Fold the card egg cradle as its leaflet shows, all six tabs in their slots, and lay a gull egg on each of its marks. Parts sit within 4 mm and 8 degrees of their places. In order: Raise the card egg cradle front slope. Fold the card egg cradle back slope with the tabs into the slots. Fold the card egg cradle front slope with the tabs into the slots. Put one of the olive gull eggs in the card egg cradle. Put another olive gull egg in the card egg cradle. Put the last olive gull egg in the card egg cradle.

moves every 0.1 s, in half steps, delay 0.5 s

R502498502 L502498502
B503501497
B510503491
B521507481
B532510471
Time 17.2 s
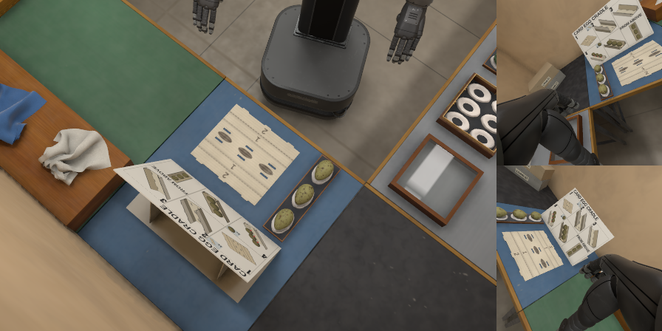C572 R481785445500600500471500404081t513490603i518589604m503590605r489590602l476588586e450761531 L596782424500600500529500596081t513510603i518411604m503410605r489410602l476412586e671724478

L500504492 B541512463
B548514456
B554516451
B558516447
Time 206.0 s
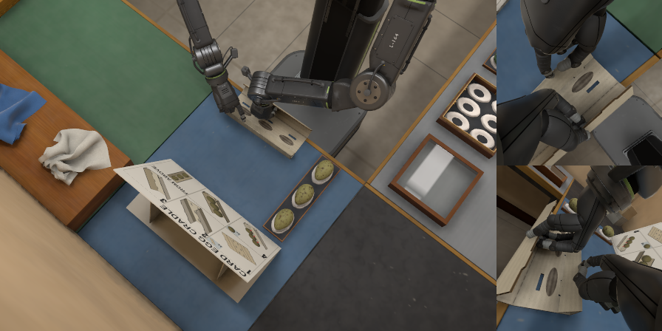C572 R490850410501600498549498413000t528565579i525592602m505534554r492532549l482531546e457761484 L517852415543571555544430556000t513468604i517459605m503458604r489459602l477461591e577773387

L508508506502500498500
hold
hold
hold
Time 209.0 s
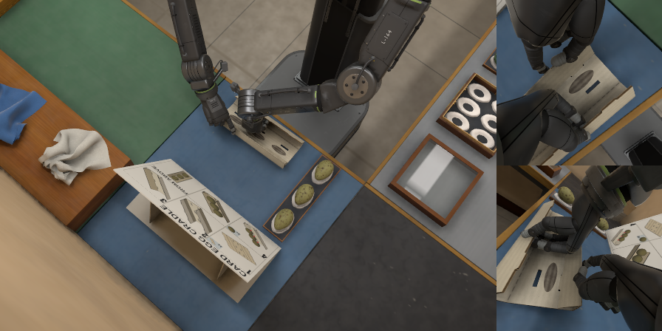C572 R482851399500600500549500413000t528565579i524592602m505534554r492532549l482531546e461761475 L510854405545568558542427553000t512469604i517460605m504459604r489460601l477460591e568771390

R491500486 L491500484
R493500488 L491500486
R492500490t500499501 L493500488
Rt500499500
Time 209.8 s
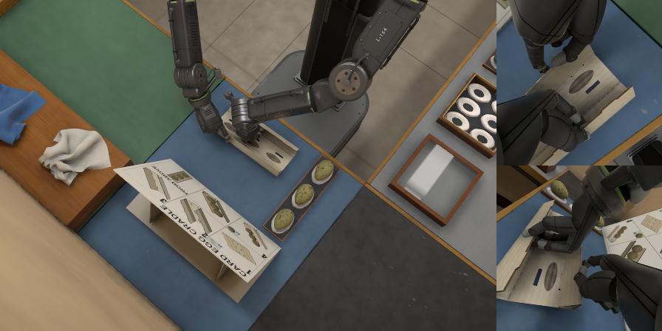C572 R478851393500600500549500413000t528566579i524592602m505534554r492532549l482531546e464764472 L506854399545568558542427553000t512469604i517460605m504459604r489460601l477460591e563770392

R500498498 L504498500498500502500t505462476r503508496
R500498496 L506494502496500502500
R498498496 L508490502496500504500
R498496496 L510488502494500504500r501506497
R498492496 L510488500494500504500
R500488498e494490494 L510488500494500504500
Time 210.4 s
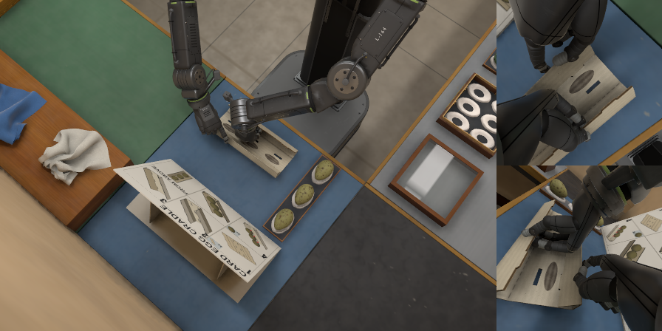C572 R478851393500600500549500413000t527566579i524592602m505534554r492532549l482531546e465764472 L506854399545568558542427554000t512469604i518460605m504458604r489460602l477460591e563769392

R500482500 L506488500494500506500
R502482502 L504488500492500508500
R506484504 L502490498490500508500e513492485
R510488506 L500490498488500509500
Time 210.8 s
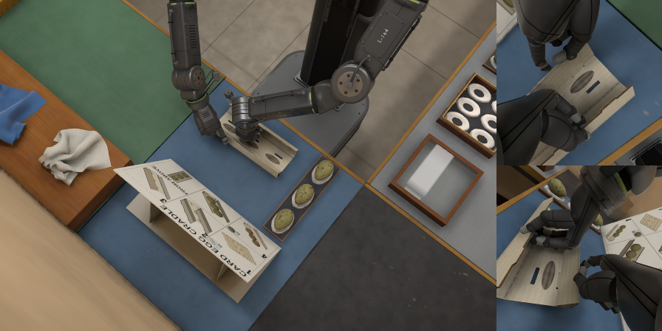C572 R477851392500600500549500413000t527566579i524592602m505534554r492532549l482531546e465764471 L506853399544570556544429555000t513469604i518459605m504458604r490460602l477460591e565769390

R514492509 L502490498488500509500
R514494511 L500490500488500509500
R516494509 L500490498485500511500
R514494509 L500490496481500515500
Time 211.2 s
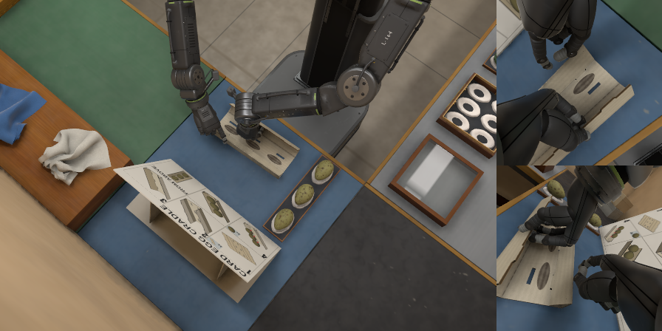C572 R477849391500600500549500413000t527566579i524592602m505534554r492532549l482531546e463762471 L507851398541574553546433558000t513469604i518459605m504458604r490460602l477460591e569769387

R512494507 L498490496479500517500
L500490498479500517500
L500492500483500513500
hold
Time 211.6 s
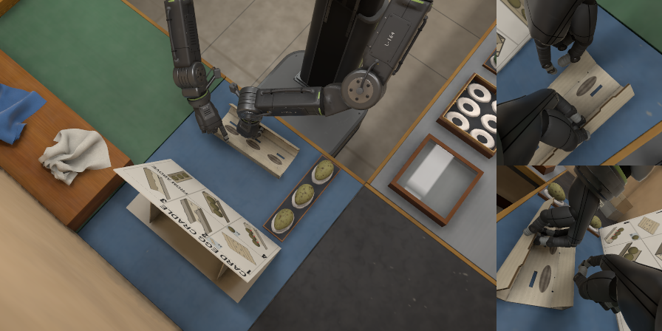C572 R478848393500600500549500413000t527566579i524592602m505534554r492532549l482531546e462760472 L506849398537580548549440563000t513468604i518459605m504458604r489459602l477460591e571768385

Lt504465477i497521488m500504498r502507496l501501500
hold
hold
Lt504465478r500505497l501502499
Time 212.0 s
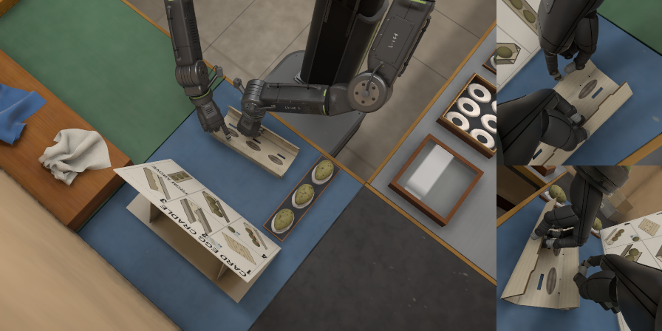C572 R480847393500600500549500413000t527566579i524592602m505534554r492532549l482531546e461760472 L506848397531586540554450568000t513467604i518458605m504458605r489459602l477460591e574768383

Lt502472486i498517492m500503499r500503498l501501499
L502498502498500502500t500490497i499506498m500501500r500501499l500501500
L502498500496500502500t500501500i500499500m500499500r501500500l500499500
L502496500494500504500m500499500r500499500l500498500
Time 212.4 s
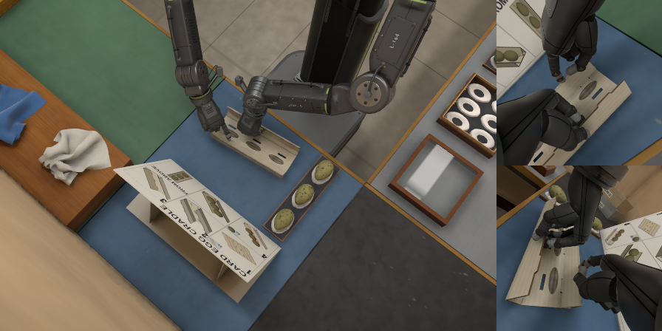C572 R480847393500600500549500413000t527566579i524592602m505534554r492532549l482531546e461760472 L506848397529588537555453569000t513467604i518457605m504458605r491459602l478460592e575768383

L500496500494500504500t500501499i500498500m500498500r500498500l500497500
L500494500494500506500t500501499i500498500m500497500r500497500l500497500
L500494500492500506500t500504500i501491501m500493500r501492500l500493500
L500488498490500508500t499510500i500487499m500488500r500486500l499486501
L498480498488500509500t499515501i500484499m500487500r499484500l499479500
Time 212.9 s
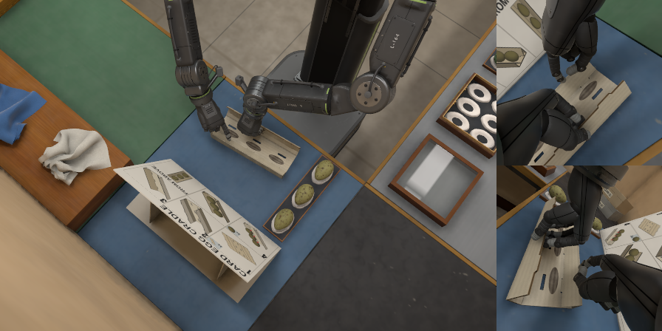C572 R480847393500600500549500413000t527566579i524592602m505534554r492532549l482531546e461760472 L506848397528589536555454570000t513469604i518456606m503457605r491459602l478460591e576768383

L496474498485500513500t500517500i499483499m500486500r499483500l499483501
L496472498483500513500t500517500i500483500m500484500r499483500l499480499
L496472496483500513500t500511500i500489500m500486500r499487500l500487500
L496474498481500513500l501492499e506494492
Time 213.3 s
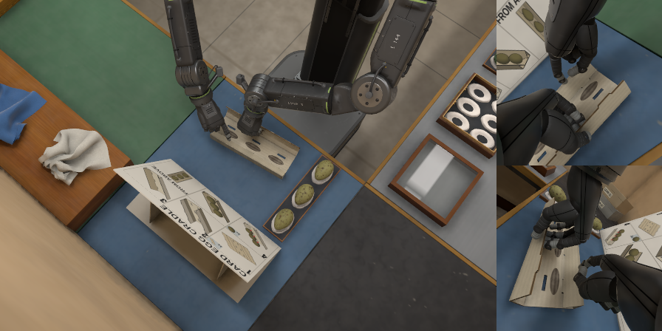C572 R480847393500600500549500413000t527566579i524592602m505534554r492532549l482531546e461760472 L505848396526591533556458571006t513471604i518453606m503453605r491455602l478456591e576768383

L502480506481500515500e508498494
L507486520481500515500l500499500
L515490531479500517500r500499500
L518490537479500517500
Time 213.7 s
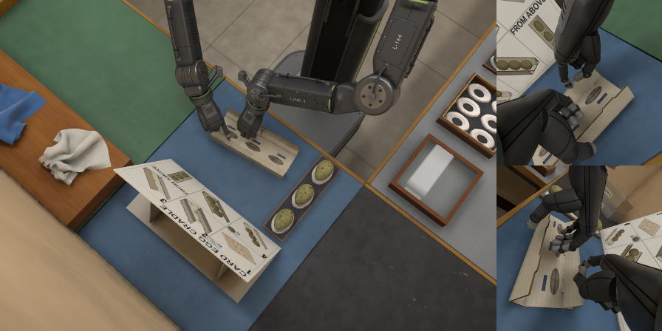C572 R480847393500600500549500413000t527566579i524592602m505534554r492532549l482531546e461760472 L505844395520595525559468574048t513492604i518430605m503433605r490431602l476429592e579768381

L520490539479500517500
L518492539479500517500
L518498535481500515500
L516502533483500515500
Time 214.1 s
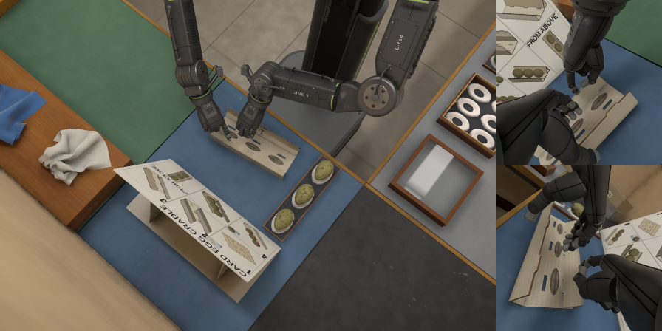C572 R480847393500600500549500413000t527566579i524592602m505534554r492532549l482531546e461760472 L504841396513598516561480577056t513495604i518427605m503427605r489427602l477424591e580768381

L517506529485500513500
L517506527485500513500e505514516
L517508527483500511500e503514516
L515508523485500511500
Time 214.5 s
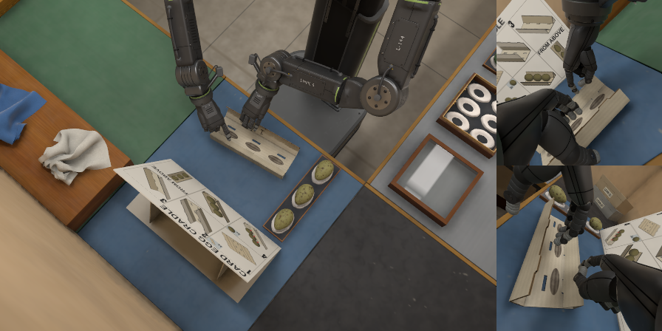C572 R480847393500600500549500413000t527566579i524592602m505534554r492532549l482531546e461760472 L507840401504600505562494578056t513495604i518427605m503427605r489426602l477424591e583771383

L513508517490500510500
L508504510494500506500
hold
hold
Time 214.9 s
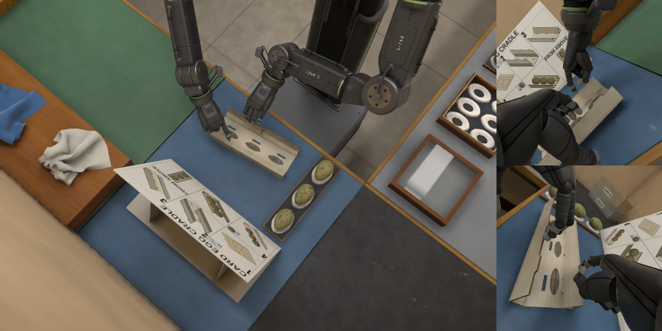C572 R480847393500600500549500413000t527566579i524592602m505534554r492532549l482531546e461760472 L509841405497600497562504578056t513495604i518427605m503427605r489426602l477424591e585774385

hold
hold
Le512512511
Le535530532
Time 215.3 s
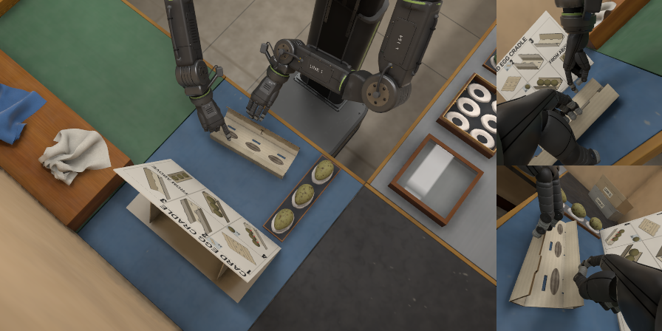C572 R480847393500600500549500413000t527566579i524592602m505534554r492532549l482531546e461760472 L510842407493599491562511578056t513495604i518427605m503427605r489426602l477424591e585775387

L502500502e554548555
Le565558573
L504500500e566558587
Le561556599
Le555552609
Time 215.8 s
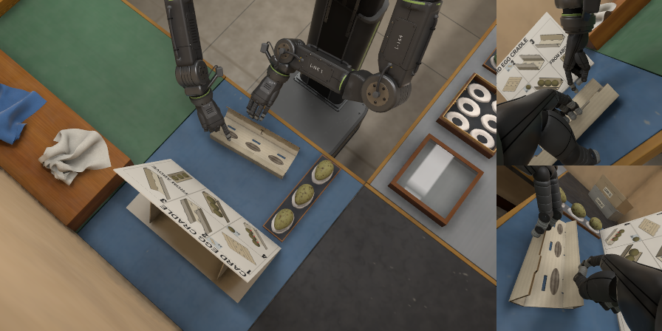C572 R480847393500600500549500413000t527566579i524592602m505534554r492532549l482531546e461760472 L510842407492599491561512578056t513495604i518427605m503427605r489426602l477424591e587777388

Le549546616
Le535536604
hold
hold
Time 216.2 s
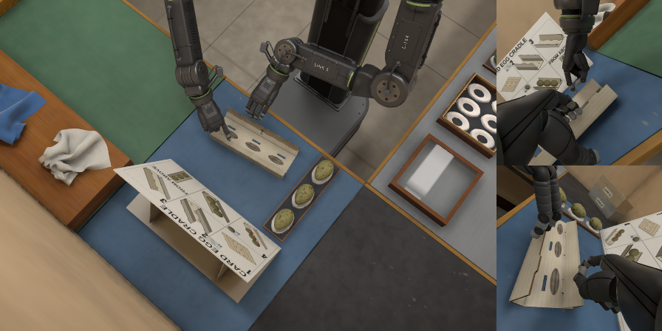C572 R480847393500600500549500413000t527566579i524592602m505534554r492532549l482531546e461760472 L510842408493599491562511578056t513495604i518427605m503427605r489426602l477424591e596785400

hold
L502500500
hold
hold
